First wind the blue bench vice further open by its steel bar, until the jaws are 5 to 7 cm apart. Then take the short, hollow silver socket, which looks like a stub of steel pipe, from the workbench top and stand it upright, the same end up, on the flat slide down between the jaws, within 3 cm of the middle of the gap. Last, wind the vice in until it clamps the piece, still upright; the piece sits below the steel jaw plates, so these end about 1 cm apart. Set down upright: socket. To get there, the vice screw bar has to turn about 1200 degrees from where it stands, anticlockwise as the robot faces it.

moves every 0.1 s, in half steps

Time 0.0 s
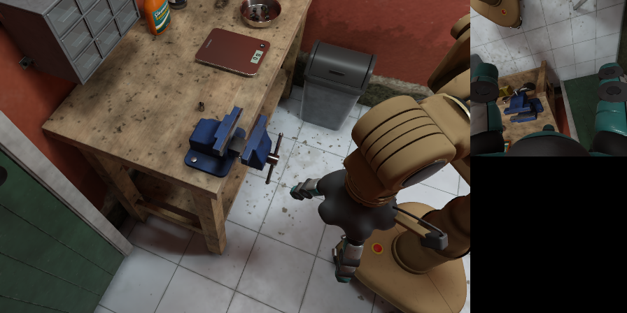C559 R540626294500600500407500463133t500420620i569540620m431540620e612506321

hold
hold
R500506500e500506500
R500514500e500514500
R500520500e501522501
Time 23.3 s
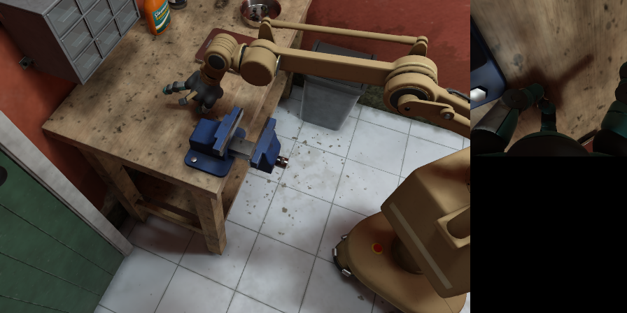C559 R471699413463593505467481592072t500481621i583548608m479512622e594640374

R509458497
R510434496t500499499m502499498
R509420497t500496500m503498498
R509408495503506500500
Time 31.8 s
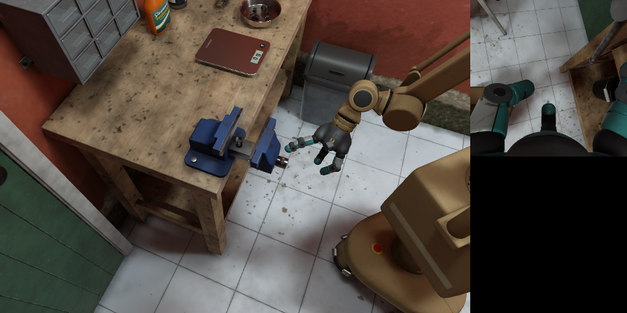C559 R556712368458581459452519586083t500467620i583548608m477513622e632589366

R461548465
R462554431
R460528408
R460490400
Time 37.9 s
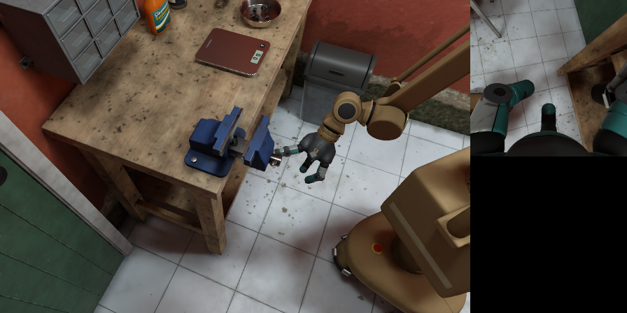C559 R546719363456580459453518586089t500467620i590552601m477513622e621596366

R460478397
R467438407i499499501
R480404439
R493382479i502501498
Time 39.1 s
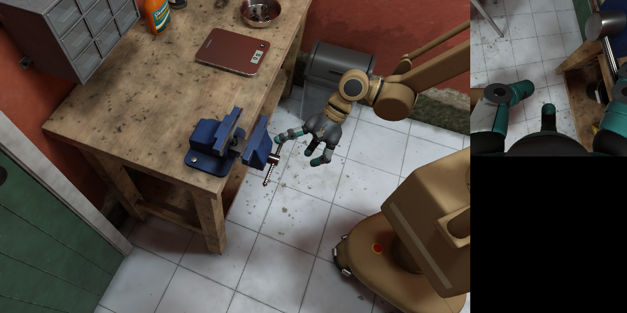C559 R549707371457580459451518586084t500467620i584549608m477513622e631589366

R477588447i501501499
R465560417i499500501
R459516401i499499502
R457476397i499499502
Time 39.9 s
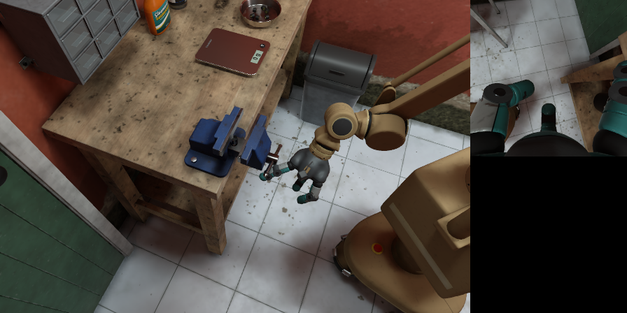C559 R538706345459581458454521586081t500467620i581547611m477513622e630588355

R523418577i502501498
R533452601i502501498
R535500607i502501498
R534542597i502501498
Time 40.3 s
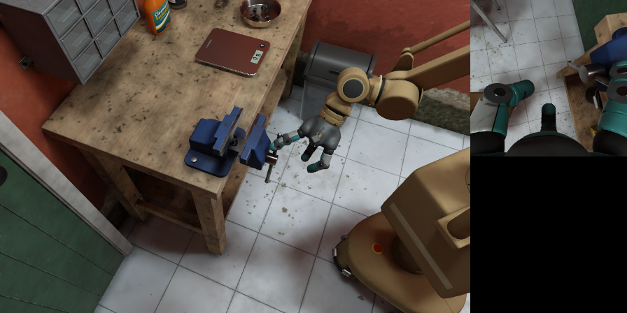C559 R544693363458581459451518585079t500467620i578545613m477513622e640583359

R524580569i502501498
R511600531i502501498
R492604483i502501498
R480590453
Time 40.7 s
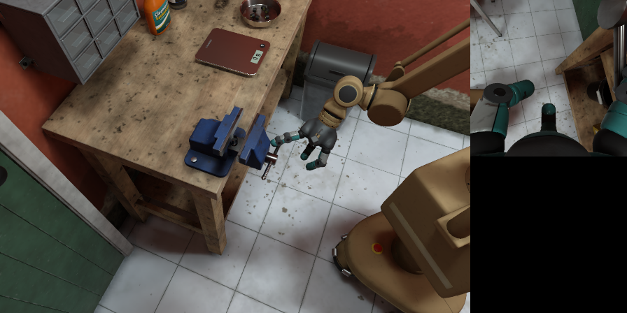C559 R546712370456580459452518586085t500467620i586550606m477513622e626593368

R484554460
R493518481i499499502
Ri499499501
R501498499
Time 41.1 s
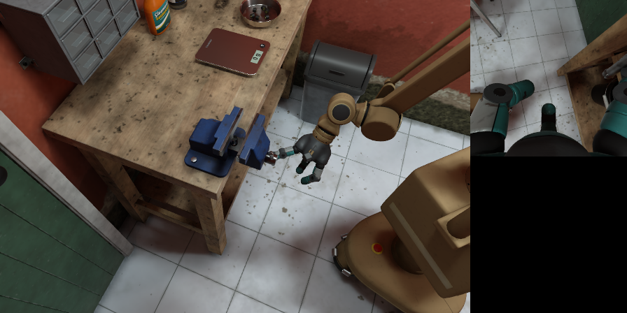C559 R544719365457580459452518586085t500467620i585549607m477513622e620598367

R497498491i501501499
R480498456i500500499
R464494418i499500501
R460468406i499499502
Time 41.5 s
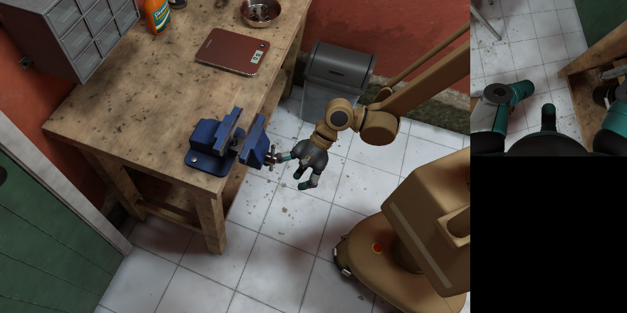C559 R541719358457580459455520587086t500467620i586550605m477513622e619598363

R467432413i499499501
R482400446
R495382489i502501498
R510394540i502501498
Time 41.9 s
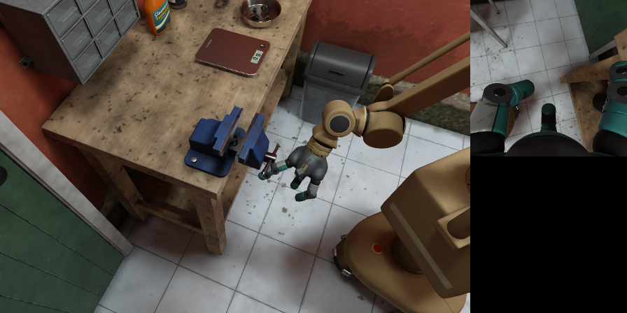C559 R537702346459581458453520586078t500467620i577544614m477513622e630588355

R523420577i502501498
R531462600i502501498
R534504608i504502498
R529550594i505503497
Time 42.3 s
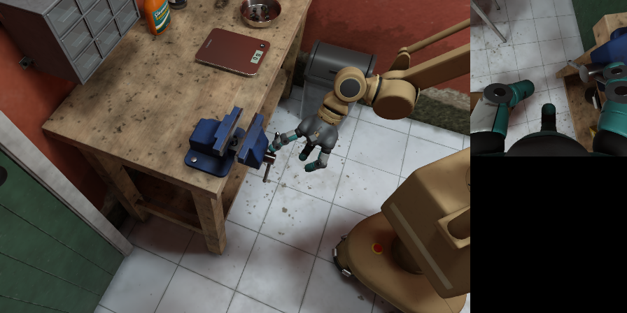C559 R542693361458581459451518585075t500467620i573542617m477513622e639584359

R521584568i505503497
R506602524i502501498
R492604480i502501498
R475584441i502501498
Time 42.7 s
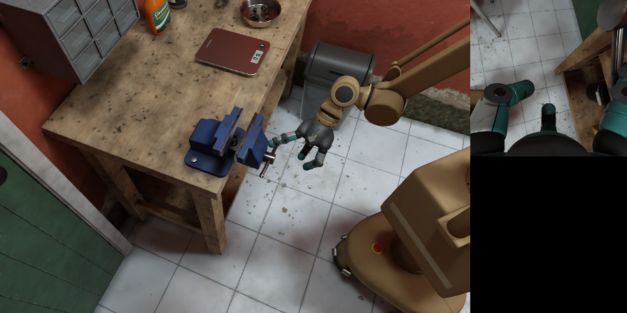C559 R545710371456580459452518586084t500467620i584548608m477513622e625594368

R464556416i501500499
R459510401
R460468397i499499502
R471426417i499499501
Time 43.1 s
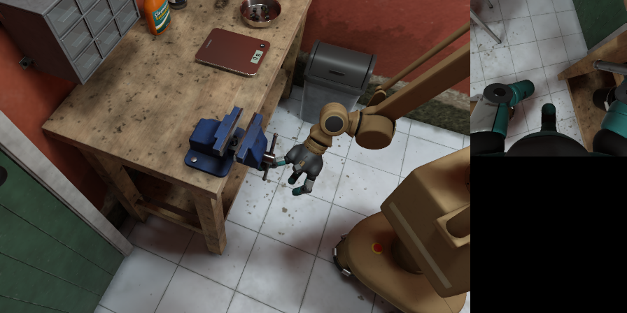C559 R536717354457580459455520587085t500467620i586550606m477513622e619597361

R483396444
R499384496i502501498
R512396544i502501498
R523426583i502501498
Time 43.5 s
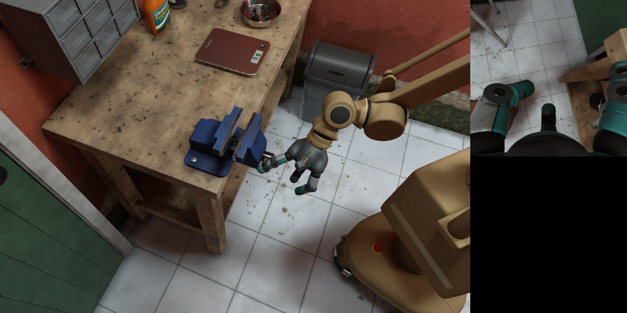C559 R536697349459581459452520586077t500467620i575544615m477513622e633586355

R533460604i502501498
R535510607i503502498
R533552596i504502497
R521586563i504502497
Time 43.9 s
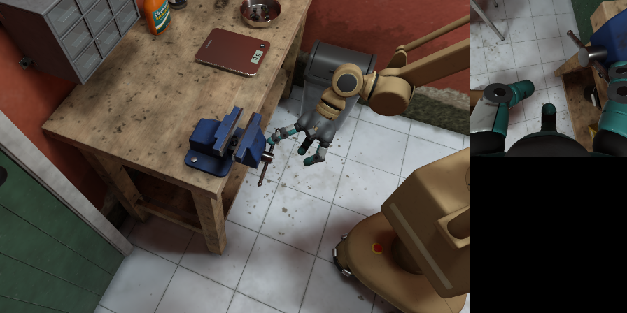C559 R543698369458581459451518585079t500467620i578545613m477513622e635586363

R508604523i503501498
R489600474i502501498
R475582441i500500499
R463546414i499500500
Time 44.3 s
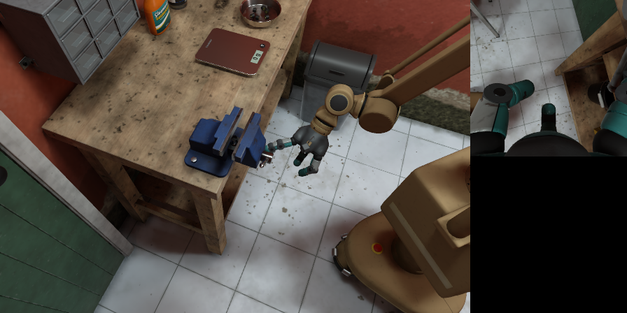C559 R542718368456580459453518586085t500467620i586550606m477513622e621597368

R457508400i499499502
R460462400i499499501
R468422417
R483394453i501501499
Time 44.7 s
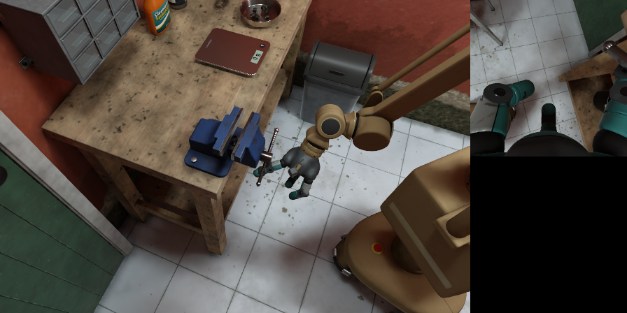C559 R534716352458581459455521587082t500467620i581547611m477513622e620595358

R497380497i502501498
R513398548i502501498
R526426583i502501498
R536466601i503502498
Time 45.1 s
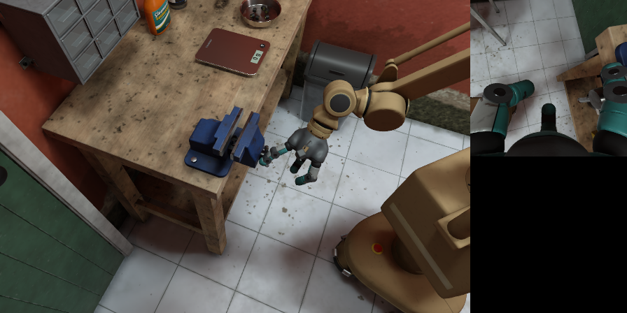C559 R537694355459581459452519585073t500467620i570540618m477513622e635585357

R537500603i505503497
R522512570i505503497
Ri505503497
Ri504502497
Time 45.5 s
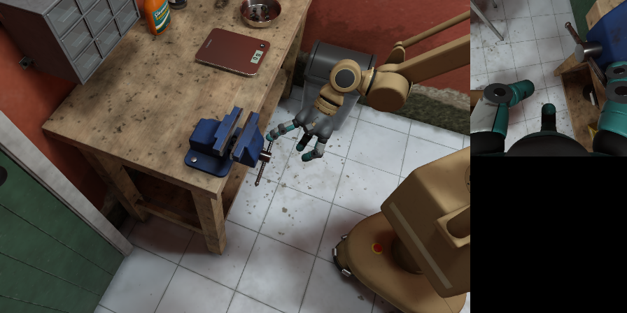C559 R541695370458581459452518586077t500467620i575544615m477513622e637585362

R500496497
hold
Ri502501498
R501500499i503502498
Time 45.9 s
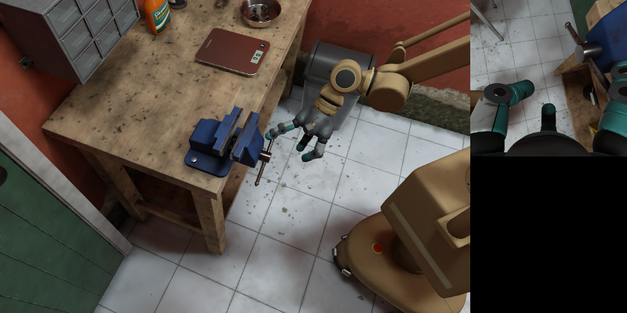C559 R541694369458581459452518586079t500467620i578545613m477513622e637585362

R500500497i503502497
hold
Ri502501498
Ri502501498
Ri503502497
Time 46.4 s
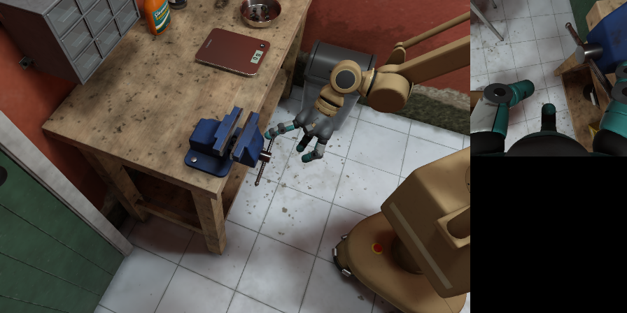C559 R541694369458581459452518586082t500467620i581547610m477513622e637585362

R504522510
R511564529
R506594524
R496608496
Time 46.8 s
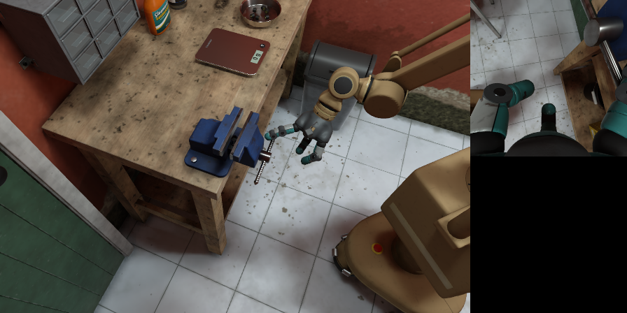C559 R543706372457580459452518586085t500467620i585549606m477513622e629591367

R481594457
R468566423
R460524403
R455480397
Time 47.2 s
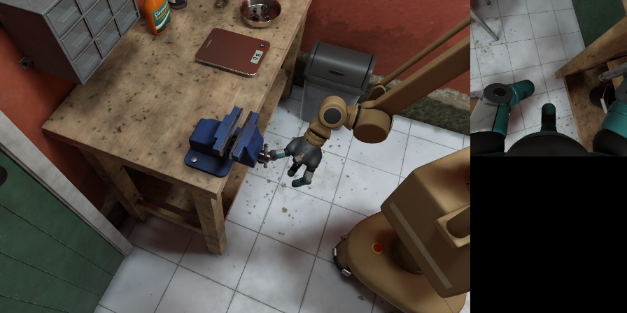C559 R537720360456580459454519587085t500467620i585549606m477513622e617599364

R463438411
R478406436
R493386479i502501498
R511386526i502501498
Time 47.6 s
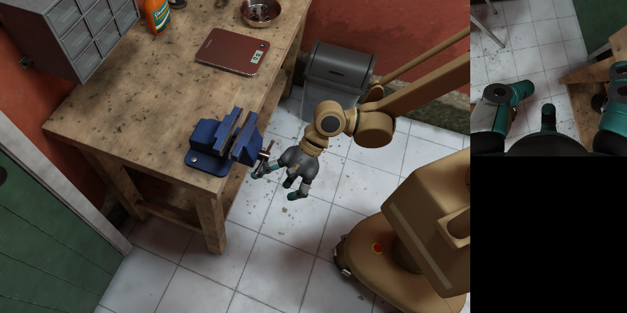C559 R532707347458581458454521586078t500467620i577544614m477513622e626591356

R522414567
R533450596
R537494606i505503497
R536538601i505503497
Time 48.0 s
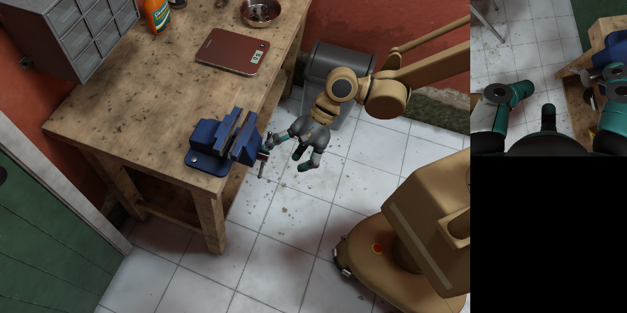C559 R537693361458581459451518585075t500467620i572542617m477513622e636585360

R525576576i505503497
R512602538i504502497
R496604490i502501498
R479592449i502501498
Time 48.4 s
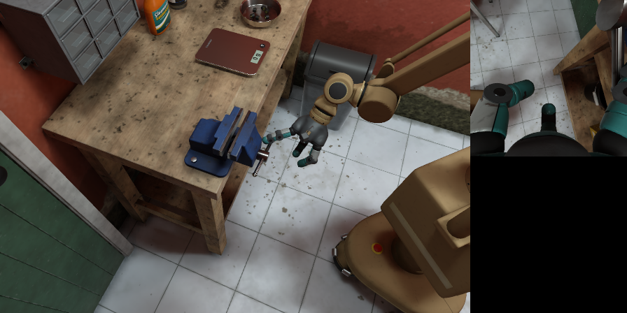C559 R541709374456580459451518586084t500467620i585549607m477513622e624595369

R465560420
R457522400
R459476399i499499502
R466434409
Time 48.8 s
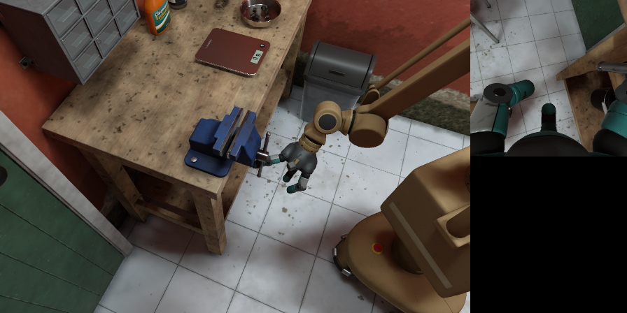C559 R533718356456580459455520587086t500467620i587550605m477513622e617599362

R479402440i499500500
R493384481i502501498
R511390531i502501498
R525414573i502501498
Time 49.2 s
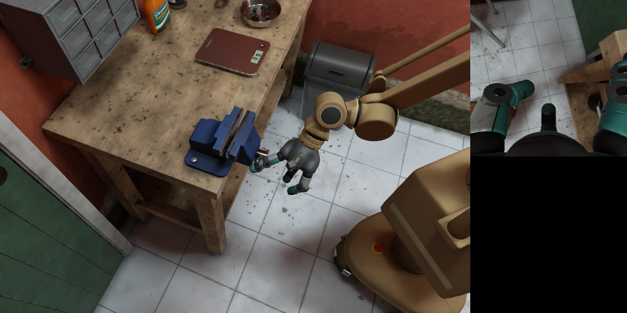C559 R531700348459581459453520586080t500467620i579545613m477513622e630588356

R533454596i502501498
R537500606i502501498
R533538596i502501498
R525560573i502501498
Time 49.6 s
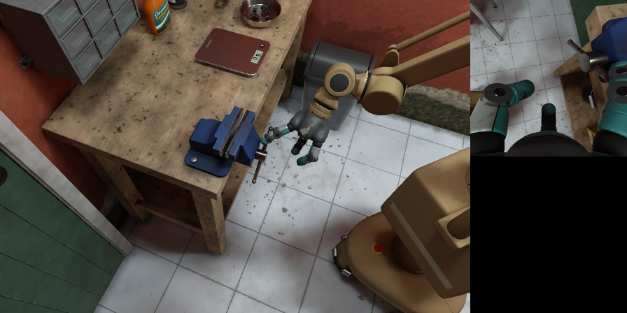C559 R539697369458581459451518585079t500467620i578545613m477513622e634587363

R515566541i502501498
R507564513i502501498
R503554497i501501498
R499542490
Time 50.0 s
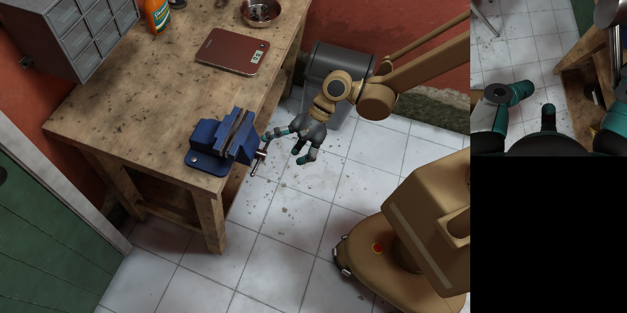C559 R540710375457580459452518586084t500467620i585549607m477513622e626594369

R496530487
R496524487
R499516490
hold
